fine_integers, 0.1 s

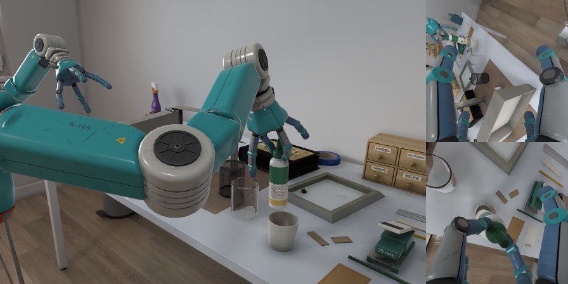R 565 -475 230, 41 -15 -90, -34 -94 0, 21, tips 0 -19 123, 75 0 122, 0 15 123, -76 0 122. L 408 90 310, 9 -77 -64, -95 13 -30, 126, tips 0 73 123, 73 0 123, 0 -73 123, -73 0 123. Camera -26 -837 464, 69 66 -29, 69 -72 0
56474,-47526,22974,29393,-5205,6792,2078,0,-1889,12266,7490,0,12151,0,1529,12253,-7649,0,12174,40795,9050,31024,15142,-19988,10199,12610,0,7274,12311,7281,0,12307,0,-7282,12307,-7281,0,12307

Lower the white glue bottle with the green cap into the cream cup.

57226,-48842,21959,29248,-5464,6854,578,0,-443,11458,7499,0,12140,0,-654,10952,-7606,0,12195,40756,9050,31031,15137,-19992,10203,12610,0,7274,12311,7282,0,12307,0,-7282,12307,-7281,0,12307
